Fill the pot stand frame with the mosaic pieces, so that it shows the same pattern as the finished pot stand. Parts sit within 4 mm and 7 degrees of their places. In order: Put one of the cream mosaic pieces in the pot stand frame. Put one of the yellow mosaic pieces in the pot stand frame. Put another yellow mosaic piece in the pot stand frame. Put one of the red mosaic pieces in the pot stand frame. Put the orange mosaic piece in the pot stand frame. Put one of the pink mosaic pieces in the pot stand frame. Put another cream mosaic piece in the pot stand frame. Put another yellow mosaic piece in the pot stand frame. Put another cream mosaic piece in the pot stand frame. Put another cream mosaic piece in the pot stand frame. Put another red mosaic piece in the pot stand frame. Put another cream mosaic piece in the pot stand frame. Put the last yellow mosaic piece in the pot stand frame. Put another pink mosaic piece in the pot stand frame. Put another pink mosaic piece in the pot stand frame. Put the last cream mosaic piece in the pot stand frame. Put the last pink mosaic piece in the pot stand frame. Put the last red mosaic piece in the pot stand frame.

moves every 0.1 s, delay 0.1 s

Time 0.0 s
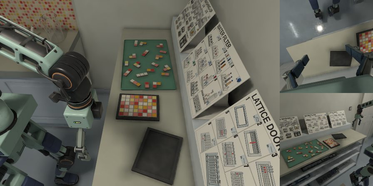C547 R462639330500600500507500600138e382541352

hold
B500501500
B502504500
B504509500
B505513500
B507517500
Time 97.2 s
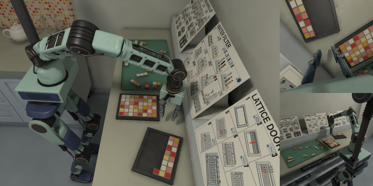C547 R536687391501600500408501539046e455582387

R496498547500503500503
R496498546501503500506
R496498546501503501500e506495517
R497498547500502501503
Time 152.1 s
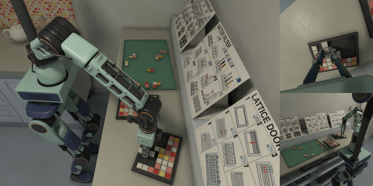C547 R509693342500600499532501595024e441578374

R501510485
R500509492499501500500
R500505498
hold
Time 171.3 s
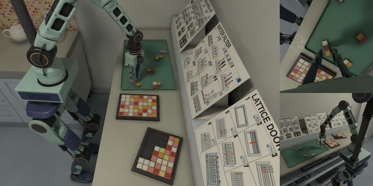C547 R494694465500600500566500575033e446556437

R501507499
R501510499
R501511500e508506499
R501510501
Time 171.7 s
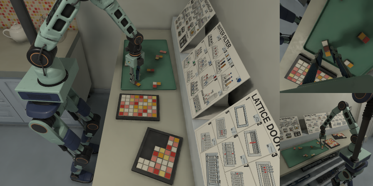C547 R495698464500600500566500575033e449558437

R500509501
R499507501
R499504500
R500502500
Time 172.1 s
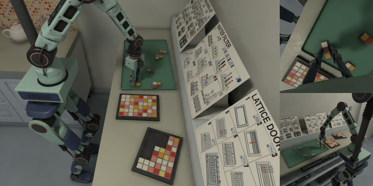C547 R495701465500600500566500575033e451560437

hold
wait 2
R500500500500500500485
hold
hold
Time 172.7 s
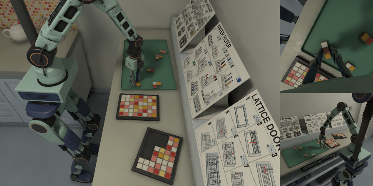C547 R495702465500600500566500575032e451560437

hold
hold
R500500500500500500493
R500500500500500500504
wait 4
R500499500
R500497500
R500496500
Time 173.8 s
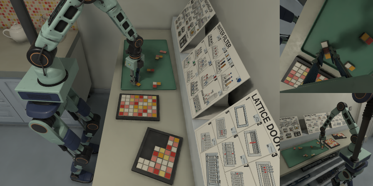C547 R495701465500600500566500575024e451560437

R500495499
R500493500
R501491500
R502488494500502500500
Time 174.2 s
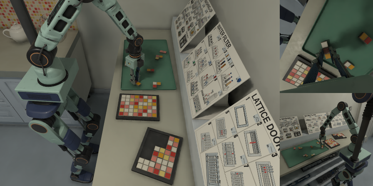C547 R495699465500600500566500575024e449558437

R504485486500505500500
R508485476500508500500
R512488467500511500500
R515491460500513501500
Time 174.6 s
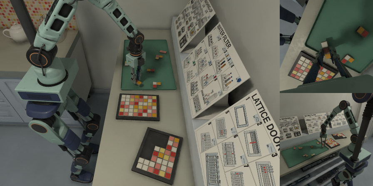C547 R497693457500600500572500569024e446555432

R516492457500515500500
R516494457500515500500
R516496455499515500500
R516497455499515500500
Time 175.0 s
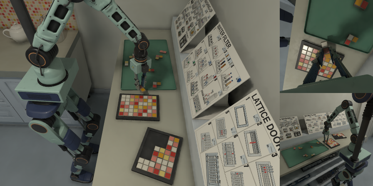C547 R503690441500600500584500554024e445555426

R516497454499515500500e503505481
R516497454500515500500
R516497456500515499500
R516498457499515499500
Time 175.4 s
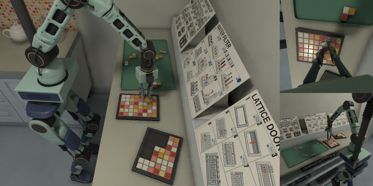C547 R511688418499600500595501530024e447558416

R516499457499515500500
R517501456500515500500
R518502457500515499500
R517503458499515499500
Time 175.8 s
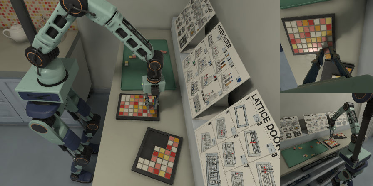C547 R518688399499600500600501508024e451564409

R517505457499515500500
R517506458500515500500
R516506458500514499500
R515507460499513499500
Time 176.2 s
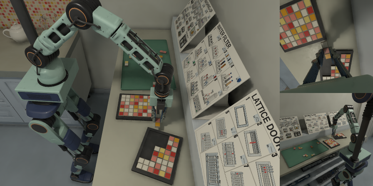C547 R524690383499600500599501487024e456570404

R514509462499512500500e510523482
R512510471499510499500
R508511478499507499500
R504510488500504499500
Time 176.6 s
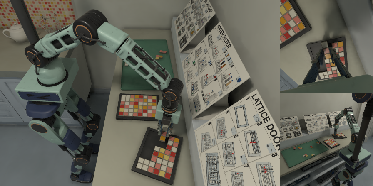C547 R531694366499600500595501468024e461582396

R502507494
R501504498
R501501500499500500500
R500500501
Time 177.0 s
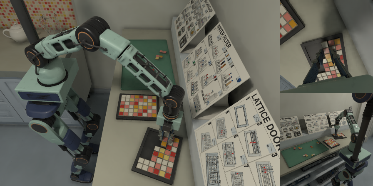C547 R531697363500600500594500466024e462584395

hold
hold
hold
R499500499
R499501499
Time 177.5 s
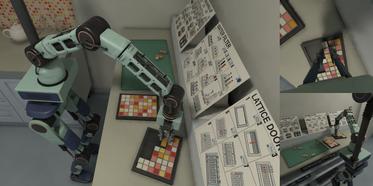C547 R531697363499600499594500466024e462584395

R499503499
R499504499
R499503499
R500502500
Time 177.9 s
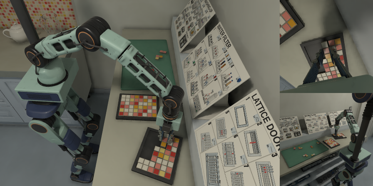C547 R531698363499600499594500466024e462584395

R500502500
R500501499
R500500498
hold
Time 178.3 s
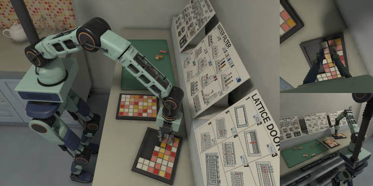C547 R531699362499600499594500466024e462585395

R501500499
R501500499
hold
hold
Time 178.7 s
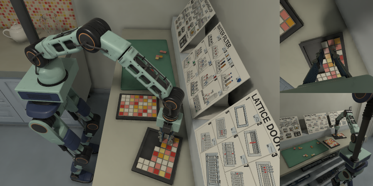C547 R531699362499600499594500466024e462585395

R500500500500500500514
R500500500500500500506
hold
hold
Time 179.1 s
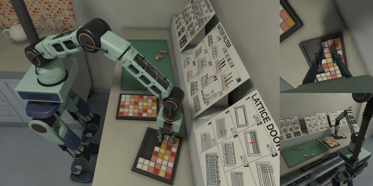C547 R531699362499600499594500466030e462585395

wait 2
R500499500
R500497500
R500495501
R500495501
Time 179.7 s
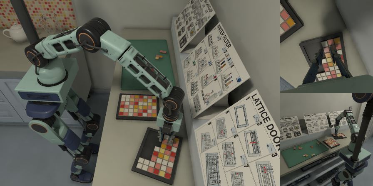C547 R531698362499600499594500466030e462584395

R500494500
R500492501
R498488507500497500500
R494486515500494500503
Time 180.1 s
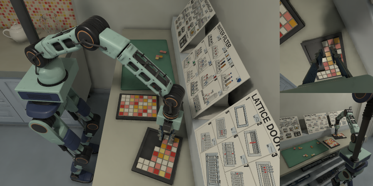C547 R531695363500600499594500466030e461583395

R490486525500491500500
R488488533500488500504
R486490540501485501500
R484492544501484501503
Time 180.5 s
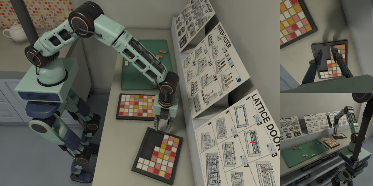C547 R526689377500600500599500485037e456571402

R484494544500484500500
R485495544500484500503
R485495543500484501500
R486495542500484501504e489487512
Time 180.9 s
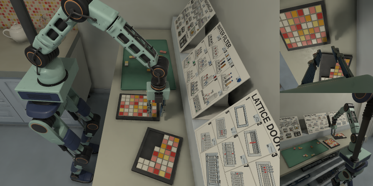C547 R520687394500600499600500506043e452564408

R484496543501484501500
R483498543501485501500
R484501546501484501500
R485502547500484500505
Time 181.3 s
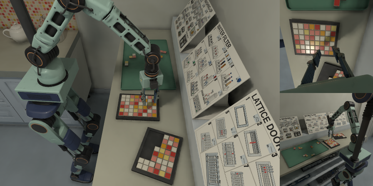C547 R512686416500600499594500533047e446558416

R485502545500484500500
R484501544500484500500
R484500544501484501500
R483499544501484501504
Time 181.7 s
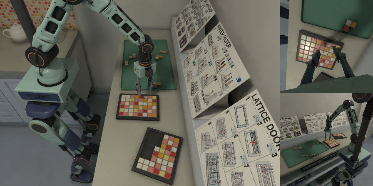C547 R506686435500600499584500555052e444555423

R484500544500484500500
R486501543500484500500
R486501543500484501500
R485500544501484501500e500500511
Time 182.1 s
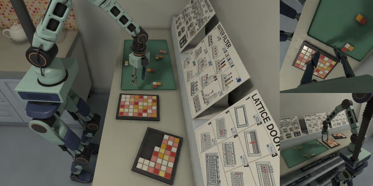C547 R500686452500600499570501572056e443553429

R484500545501483500500
R484501544500484500505
R485503544500484500500
R484504545501484500500
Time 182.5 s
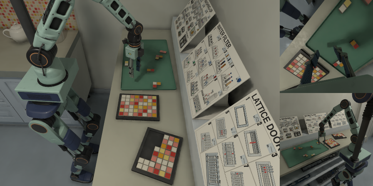C547 R493687472500600499550501587062e443554436

R484505544501484500497
R483505544500484500500
R483506545500484500500
R485505544501485500500e508510518
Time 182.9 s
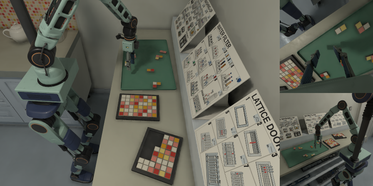C547 R485689494500600499525501597058e445557447

R485506541501485500500
R486506537500487500500
R488508530500489500500
R492509521501492500500
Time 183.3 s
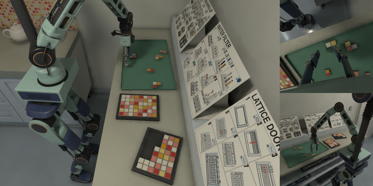C547 R479692510500600499504501600058e447561455

R496508512501495500500
R498508506
R499505503
hold
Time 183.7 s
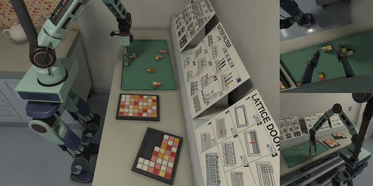C547 R478695514500600499500501600058e449563458

hold
hold
hold
R500504500
R501508500
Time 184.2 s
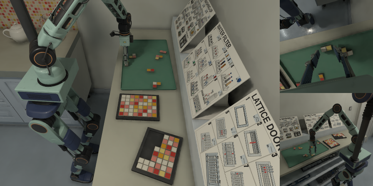C547 R478695514500600499500501600058e449564458

R501510500500499500500
R500510500
R499510500
R500509500
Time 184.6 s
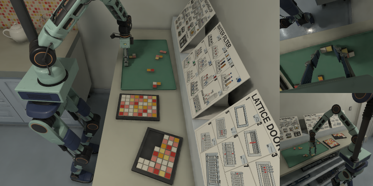C547 R478699514500600499499501600058e450566459

R500507500
R500504500
hold
hold
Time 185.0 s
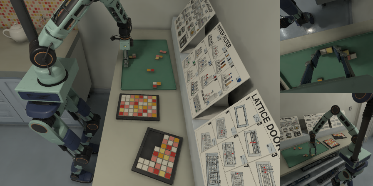C547 R478702514500600499499501600058e451567461

R500499499
R500498499500500500484
hold
hold
hold
